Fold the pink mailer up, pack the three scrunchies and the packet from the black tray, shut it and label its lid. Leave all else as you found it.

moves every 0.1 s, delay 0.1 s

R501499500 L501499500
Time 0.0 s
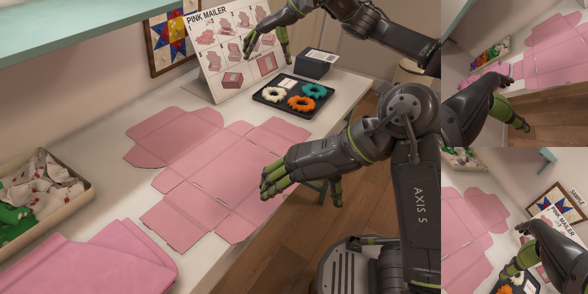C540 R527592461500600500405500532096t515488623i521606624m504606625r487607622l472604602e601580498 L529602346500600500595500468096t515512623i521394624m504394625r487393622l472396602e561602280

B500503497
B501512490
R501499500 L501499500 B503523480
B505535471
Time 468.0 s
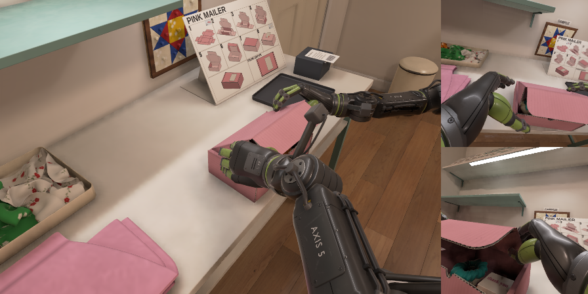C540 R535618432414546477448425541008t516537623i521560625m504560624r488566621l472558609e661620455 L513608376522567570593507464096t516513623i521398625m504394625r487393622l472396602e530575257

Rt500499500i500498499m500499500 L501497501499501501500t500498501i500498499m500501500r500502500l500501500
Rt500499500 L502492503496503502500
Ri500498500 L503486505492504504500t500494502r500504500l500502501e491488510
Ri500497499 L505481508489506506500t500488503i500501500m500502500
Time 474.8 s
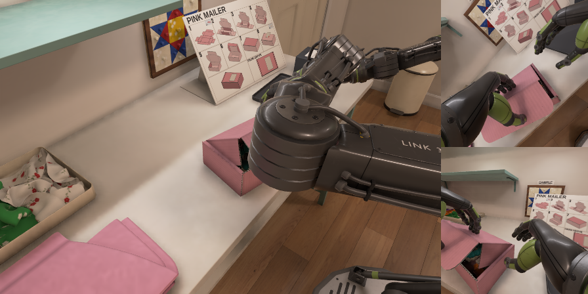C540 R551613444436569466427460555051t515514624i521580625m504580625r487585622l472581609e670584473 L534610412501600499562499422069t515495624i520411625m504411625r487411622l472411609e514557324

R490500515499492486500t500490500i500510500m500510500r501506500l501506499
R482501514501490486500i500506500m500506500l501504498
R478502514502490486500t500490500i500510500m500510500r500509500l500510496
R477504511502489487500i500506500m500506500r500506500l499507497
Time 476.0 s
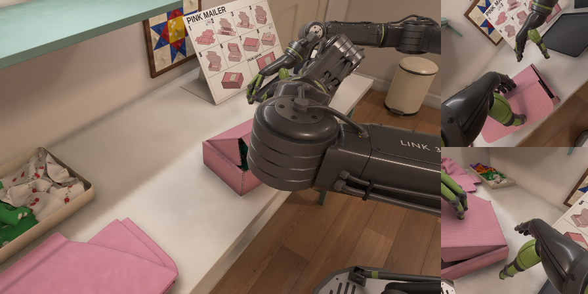C540 R531624454497588452400499503096t515488623i521604625m504605625r488606622l472604602e633583477 L534609412501600499562499422069t515495624i521411626m504411625r487411622l472410609e514557324

R488517484501489499500
R490515484501492500500l500499501
R495508490l501500500 Lm500501500
Rl500501499
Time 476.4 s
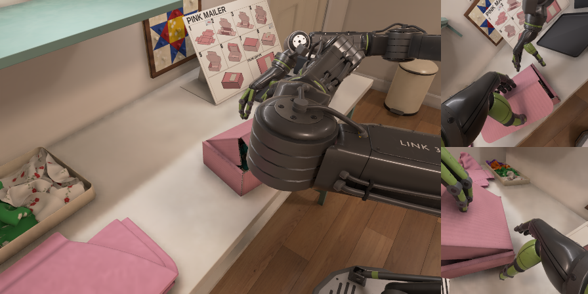C540 R526631449505588453401500489096t515488623i521602625m504606625r487607622l472603603e623588473 L534609412501600499562499422069t515495624i521411626m504411625r487411622l472410609e514557324

hold
Rl500501500
Rl500501500 Lm501501500
hold
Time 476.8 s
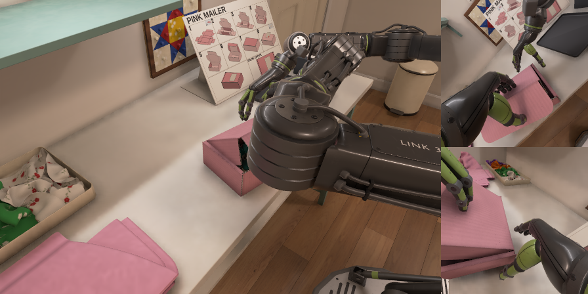C540 R526631449505588453401500489096t515488623i521602625m504606625r487607622l472604602e623588473 L534609412500600499562499422069t515495624i521411626m503411625r487411622l472410609e514557324

hold
R500498499500499500500
hold
hold
hold
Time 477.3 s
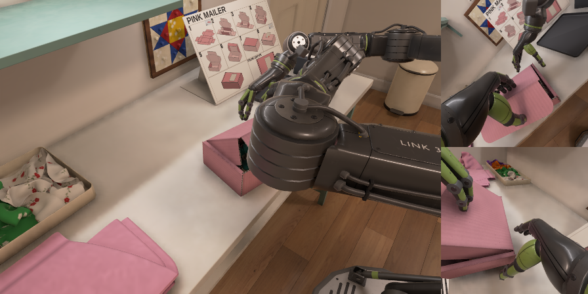C540 R526631449505588453401500488096t515488623i521602625m504606625r487607622l472605602e623588472 L534609412500600499562499422069t515495624i521411626m504411625r487411622l472410609e514557324

Lm500501501
hold
hold
hold
Lm500501500
hold
hold
hold
hold
hold
Lm500501499
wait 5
R502499494500501500500
R503500489
R503501488e503498502 Lm501501501
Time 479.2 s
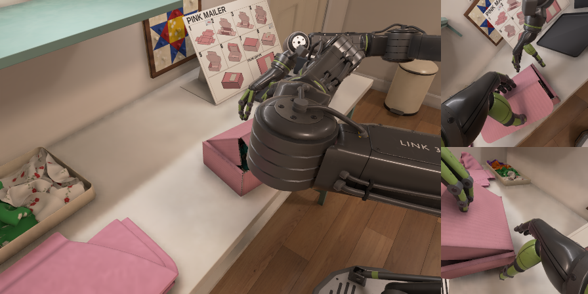C540 R526631448505588453401500489096t515488623i521602625m504606625r487607622l472605602e623588473 L534610412501600499562499422069t515495624i521411626m504411625r487411622l472410609e514557324

R502501491 L500500498501500501500i500499500m500501501r500503500l500501500e500498498
L500502497505501504500t500495500i500502500m500502500r500505500l500504500
L499504497510501508500t500492500i500503500r500505500l500503500
L499504497512500509500l499500499
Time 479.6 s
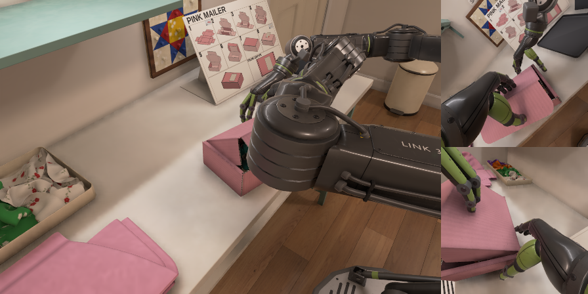C540 R527632445505588453401500489096t515488623i521602625m504606625r487607622l472605602e624588473 L534610412498600502562503421068t515494624i521411626m504412625r487414622l473414610e514557323

L500504499512500509500t500493500i500504500m500503500r500503500l499500498
L499505500512500509500t500494500i500504500m500504500r500503500l499500498
L499506501512500510500t500494500i500504500r500503500l500501498
L499506501512500510500t500494500i500504500m500503500r500503500l500501499
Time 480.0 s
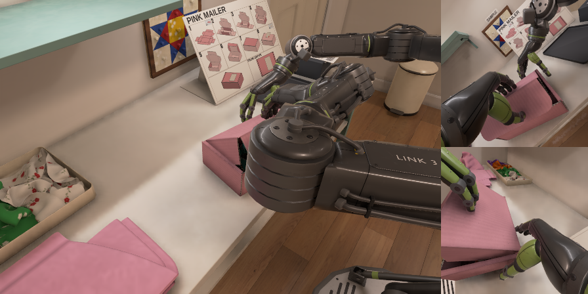C540 R527632445505588453401500489096t515488623i521602625m504606625r487607622l472605602e624588473 L533612413485597520560525424058t516488625i521415626m504415625r488418622l473418610e513562320

L499505501512500509500t500494499i500504500m500503500r500503500l500502500
Ri501505498 L498504501511500508500t500494499i500504500m500504500r500504500l500503500e500514497
Ri501506498 L498504501510500508500t500494500i500504500m500504500r500504500l500503500
L498503501509500508500t500494500i500504500r500501500l500503500
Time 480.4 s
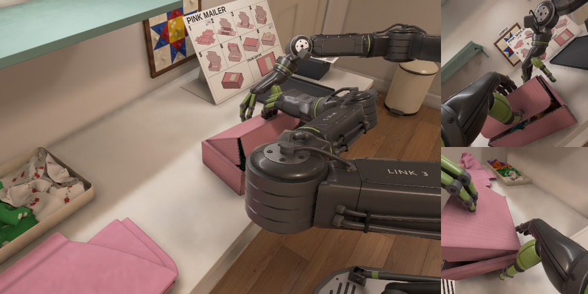C540 R527632445505588453401500489096t515488623i520602625m504606625r487607622l472605602e624588473 L532613414472589536555545430050t515484624i521419626m504419625r488421622l473420609e513569318

Ri501505498 L499502501508500506500t500494500m500503500r500501500l500503500
L499501501505500504500t500494500i500504500m500503500r500501500l500503500
Lt501494499m500503499l500503500
Lt501494499i500504499m500504500r500501500
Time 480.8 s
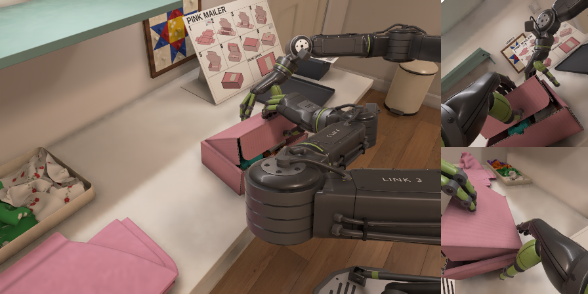C540 R527632445505588453401500489096t515488623i521607624m504606625r487607622l472605602e624588473 L532614415465582545550557435045t515482624i521422626m504422625r487423622l473424609e513574318

Ri501501500 Lt501493499i500504499r500501500l500502500
Lt500496499i500503499m500502500
Ri502500500 L500502498502500501500t500497500i500502500
L500504498503500502500t500498500i500501500
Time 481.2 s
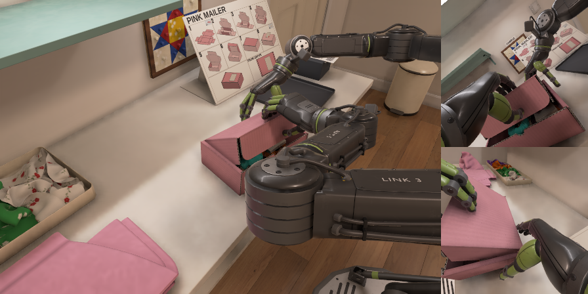C540 R527632445505588453401500489096t515488623i521608623m504606625r487607622l472605602e624588473 L532614415465582546550558435043t515481624i521423625m504423625r488424622l473426609e513574318

L501506497504500503500t500498500
Ri501498501 L501508496505499504500t500499500m500501500
L502509496505499504500
Ri501497501 L502508497506500505500e503511500
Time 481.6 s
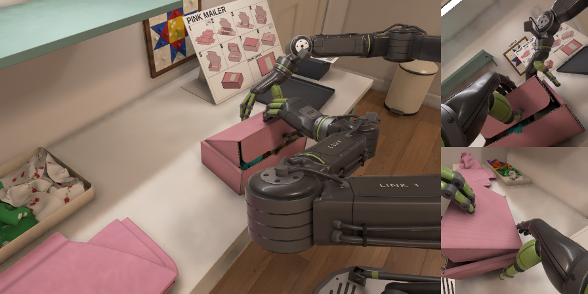C540 R527632445505588453401500489096t515488623i521608623m504606625r487607622l472605602e624588473 L532616414461577550547563439044t515482624i521423625m504423625r488424622l473426609e514578317

Ri501497501 L501508497505500504500
Ri501497501 L501507497505500504500t500499500i500500501
Ri501497501 L501506497504500503500
L500504498503500502500
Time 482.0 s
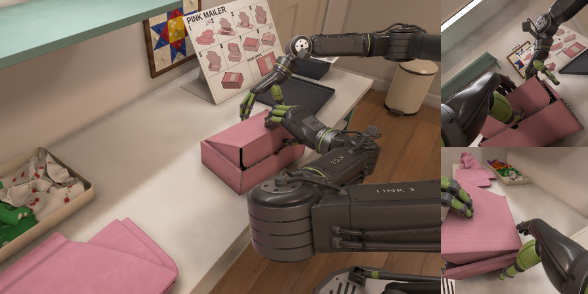C540 R527632445505588453401500489096t515488623i521607623m504606625r487607622l472605602e624588473 L533619414457571556543570444045t515483624i521423625m504423625r488424622l473427609e515583317

Ri501496502 L500502499i500501499
hold
hold
R501499498i501496502
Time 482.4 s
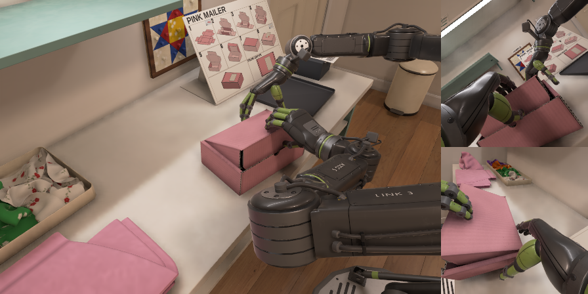C540 R527632445505588453401500489096t515488623i521607624m504606625r487607622l472605602e624588473 L533620413456569557542572445045t515483624i521423625m504423625r488424622l473427609e515585317

hold
Ri501495502 L499500499499500500500t500499500
L499499498494500496500m500501500
L500498498490500491500t500501500i500499500m500499500r500499500l500499500
L501498497487500489500t500503500i500496500m500496500r500496500l500496500e496480502
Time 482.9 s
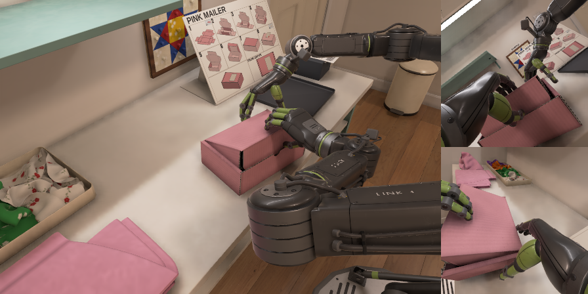C540 R527631445505588453401500490096t515488623i521605624m504606625r487607622l472605602e624588473 L533620413458574553545567441047t516484625i521423625m504423625r488424622l473426609e515583316

L502498496486500489500t499500500i500499500m500499500r500499500l500498500
R500498501i501499500 L503499496486500489500t500502500i500498500m500498500r500498500l500497500
R500497503 L504501496487500489500t500503500i500497500m500497500r500497500l500497500
R500495506i500502499 L504503497488500491500
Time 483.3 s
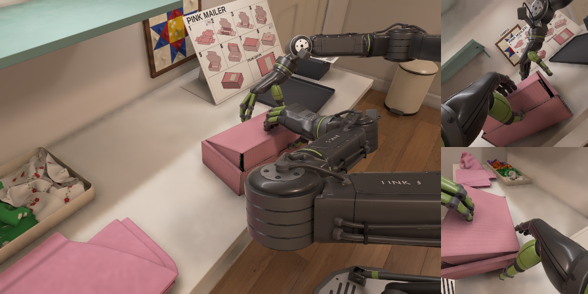C540 R527631445505588453401500489096t515488623i522602625m504606625r487607622l472605602e624588473 L534621411472589536555546430053t515486625i521419625m504418625r487421622l473423609e513575317

R501494508i499503499 L503504497490500492500i500498500e499487504
R502493509i499503499 L502505498492500493500i500499500
R502494508 L501506498493500494500
R501496505 L501507499493500495500i500501500m500502500
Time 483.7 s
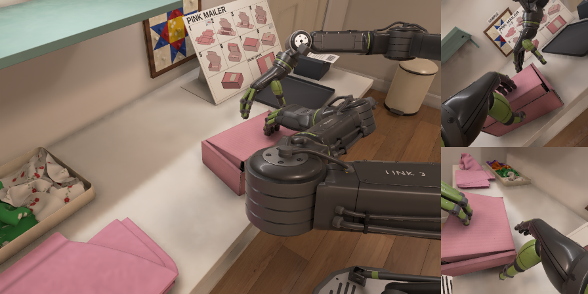C540 R527630448505588453401500489096t515488623i521605624m504606625r487607622l472605602e624587474 L535623410481595525559531425058t515489625i521416625m504415625r487419622l473421609e513570319

L500506500493500495500i500502500m501503500
L500505500494501495500
L501504500495500496500
L501504499496500496500m500503500
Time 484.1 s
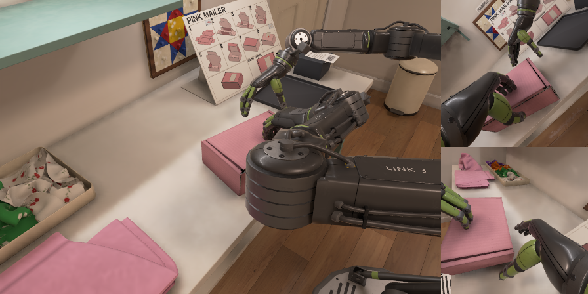C540 R527629450505588453401500489096t515488623i521606624m504606625r487607622l472605602e624587474 L535626410489598514560518422057t515489624i521418625m504416625r487419622l473421609e513569320

L501503499496500496500
L500503499
L500502499498500499500m500503500
hold
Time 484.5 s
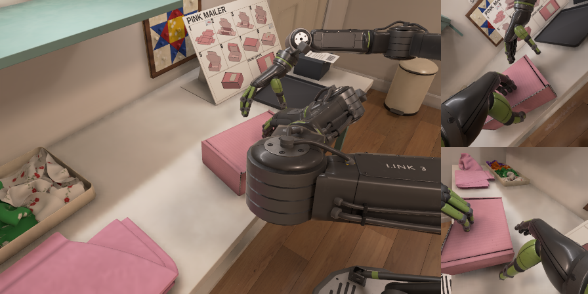C540 R527629450505588453401500489096t515488623i521606624m504606625r487607622l472605602e624587474 L536627410493599510561512422056t515489624i521418625m504418625r487419622l473421609e513569321

L500502498499500499500
Lm500502501
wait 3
R500499498
hold
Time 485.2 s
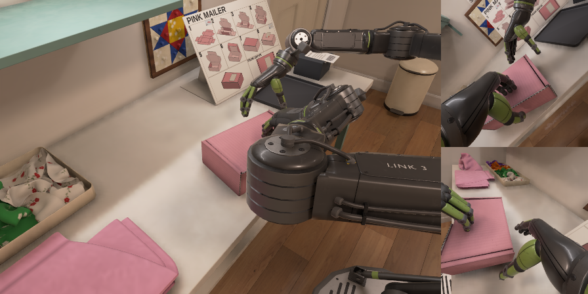C540 R528629450505588453401500489096t515488623i521606624m504606625r487607622l472605602e624587474 L536627410493599509561511421056t515489624i521418625m504418625r487419622l473421609e513568321

Lm500501501
hold
hold
hold
hold
Lm500500501
hold
hold
hold
hold
Lm499500500
hold
hold
L500502498
Lm500500501
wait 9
Lm500499501
hold
hold
hold
hold
hold
hold
hold
hold
Lm500499502
hold
hold
Lm500499501
hold
hold
hold
hold
Lm500498500
hold
hold
hold
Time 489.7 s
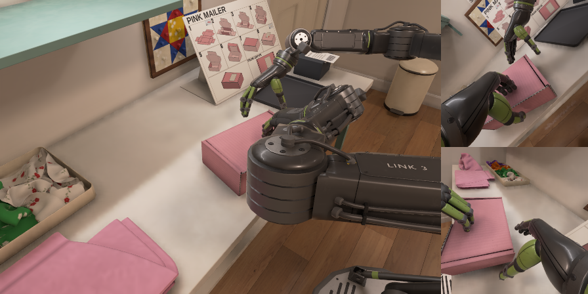C540 R527629450505588453401500489096t515488623i521606624m504606625r487607622l472605602e624587474 L536627410493599509561511421056t515489624i521418625m504418626r487419622l473421609e513568321

hold
hold
hold
hold
hold
hold
hold
Lm500499501
hold
hold
hold
hold
hold
hold
hold
Lm500499502
hold
hold
hold
Lm500498501
hold
hold
Lm500498500
hold
hold
hold
hold
hold
hold
hold
Lm499499501
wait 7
Lm500499502
hold
hold
hold
hold
Lm500498501
hold
Lm501498500
hold
hold
Lm500498501
hold
hold
hold
hold
hold
Lm499498501
hold
hold
hold
hold
hold
R504496504501503503500t500501501i500499501m500499500r500499500l500499501 L500498498
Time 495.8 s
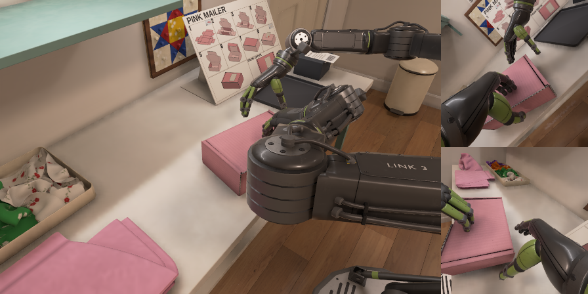C540 R527629450505588453401500489096t515488623i521606624m504606625r487607622l472605602e624587474 L536627410493599509561511421056t515489624i521418625m504417625r487419622l473421609e513568321

R509493511502506506500t500503501i500497501m500497500r500497500l500498501 L500494498t500498500i500501500m500499501r500499500l500495500
R516490518502508509500l500498501 L500489498499501500500t500499500m500501500l500496500e499488499
R520488522503510511500t500504501i500497501m500496500r500496500l500498501 L499485499498503499500t500495500i500505501m500506500r500504500l500501500
R522489524503511512500t500506502m500499500 L496484501494508497500i500505500m500506499
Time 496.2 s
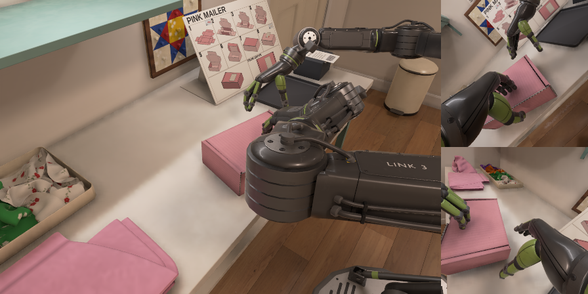C540 R530627454495589455400492496096t515490624i521600626m504604625r488604622l472603603e633586476 L536625410494599508560510421056t515488625i521418625m504416626r487418622l473417609e513566321

R521490524503511512500t500503500i500501499m500496500r500496500e541492504 L491484504491512496500t499495500i500505500m500506500r500505500l500505500
R522494523503511510500t500502500i500499499 L485484508489514496500t499496500i500506500m500506500r500505500l500505500
R523496522503511509500t500502499m500495500r500497500 L480485511489514496500t500491500i500506500m500510500r500505500l500505500
R524498521503511509500t500502500i500502499m500497500r500498500 L474486513489514495500t500491500i500505500m500506500r500505500l500505500
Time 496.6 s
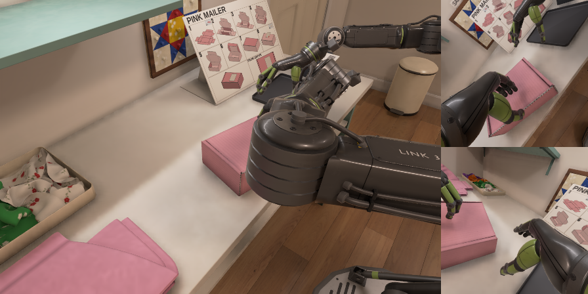C540 R539623465472588462404475512088t515495625i521597627m504600625r488600622l472601604e651583478 L532619411499600496548497412043t515483625i521425625m504424626r487424622l473423609e514558321

R524498520503511508500t500503500i500504498m500496500r500496500l500495503 L470487515490515495500t500491500i500510500m500510500r500511500l500510500
R524498520504510507500i500504498 L465486518490515495500t500496500i500505500m500505500r500506500l500505500
R525498520504510507500t500504501i500507498m500499500l500503498 L463487518490514496500t500496500i500506500m500506500r500506500l500505500
R526499520504510507500t500514501i500501500m500497500r500499500l500501500 L467489515492512497500t500495500i500506500m500506500r500506500l500505500
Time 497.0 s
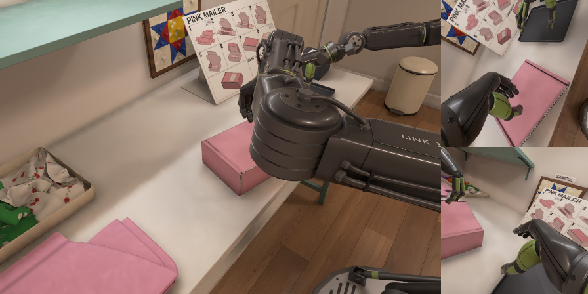C540 R549622475456586473411463526082t515498624i521595627m504595625r488596622l472598606e666579476 L519613418504598479527479406023t515473625i521435626m504435626r487434622l473432609e516556329

R528499520504509506500t500504500i500498498m500496500r500496500l500497501 L474492511494509497500
R528499519504508506500i500496498m500496500l500495502 L485496505497505499500t500495500l500504500
R527499518505508506500t500498499i500495498m500496500r500495500l500495503 L495498500t500494498i500503499m500502499
R526498517505509505500t500502500i500504500m500498500l500495502 Lt500498500i500501500m500500499
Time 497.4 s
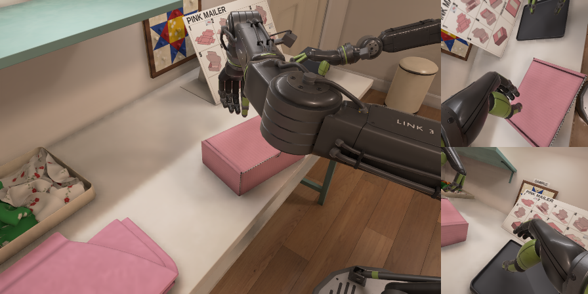C540 R560622485445582485419452535072t515505625i521593626m504591625r488592622l472596606e677571474 L509610423505595469513469406013t515468625i521440626m504440626r487439622l472437609e520557340

R526498517505508505500t500512500i500499501m500496500r500496500l500494502
R527500517505508505500t500501500i500498500m500499500 L500499499500500500500i500499500m500499500
R528500517505507505500t500507500i500491500m500498500r500496500l500496501 L500499499
R529501517506507505500t500499499i500499499m500496500
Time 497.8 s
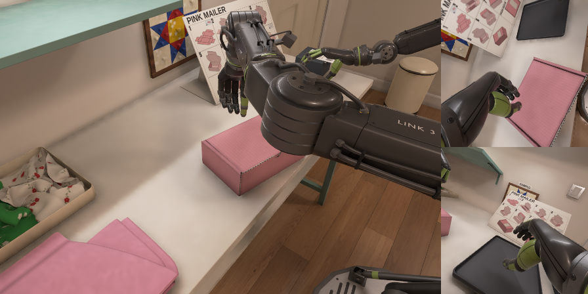C540 R572622494437578498428443541064t515511625i521591626m504588625r488588622l472590608e684564471 L508610423504595470513469406010t515466625i521441625m504441625r487440622l472438609e520557340

R529501516506507504500t500502500i500497500m500495500r500496500l501496501
R529502516506506504500i500497500m500495500
R529502516506505504500t500502500m500495500r500496500l500496500
R528502516506505504500t500502500i500496500m500497500
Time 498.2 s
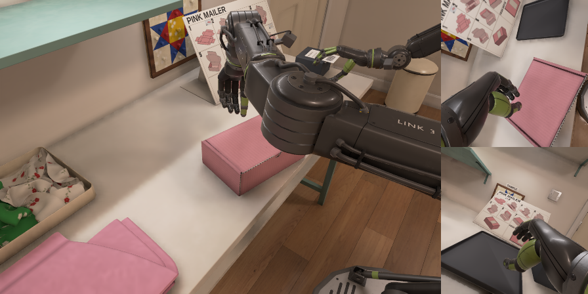C540 R584623502433573512437435542058t515511625i521587626m504583625r488583622l473586610e688558468 L508610423505595469513469406011t515466625i521441625m504440625r487440622l472438609e520557340

R527503516506505504500t500504500i500497500m500496500r500496500l500497500
R526503517507504505500i500496500l500497500
R525503518508504505500t500504500i501496500m500496500r500496500l500496500
R524503520508504506500i501496500
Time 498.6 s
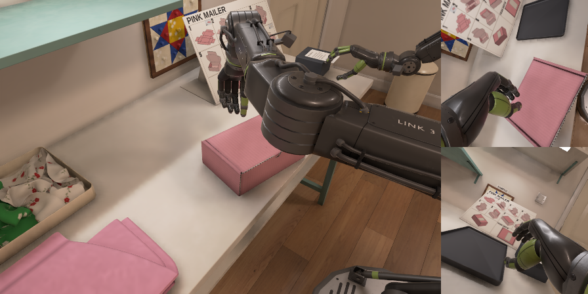C540 R595624509430568521443428540052t515514625i520583626m504579625r488580622l472582609e689556467 L508610423505595469513469406011t515466625i521441625m504440625r487440622l472438609e520557340

R522503521509504507500t500504500i500495500m500496500r500496500l500496500
R520504522510504508500i500495500
R520505523511504509500t500504500i500494500m500496500r500496500l500496500
R519506525512505510500i500498500m500499500
